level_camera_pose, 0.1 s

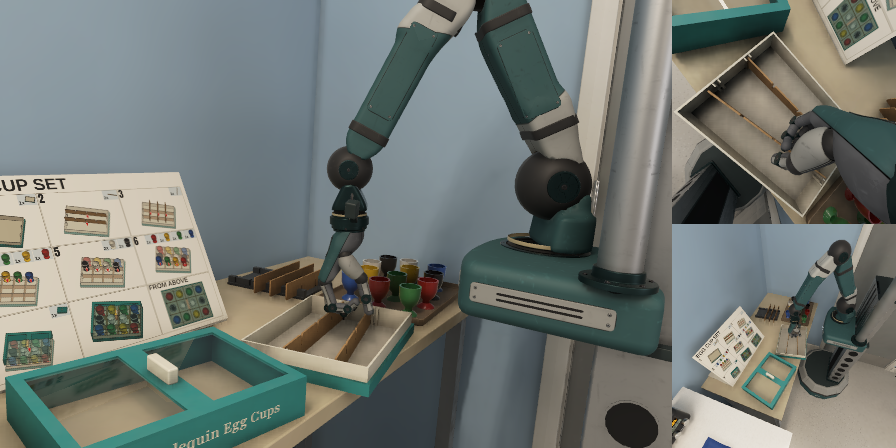R 66 283 852, 61 77 -20, -72 64 26, 3, tips 16 42 124, 22 51 99, 4 68 105. Base. Camera 354, 1 16 99, 100 -6 0
R516571463561577480428564526003t500500500i500500500m500500500 B500500500

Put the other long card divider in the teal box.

R516571463561577480428564526001t500499499i499497500m500499499
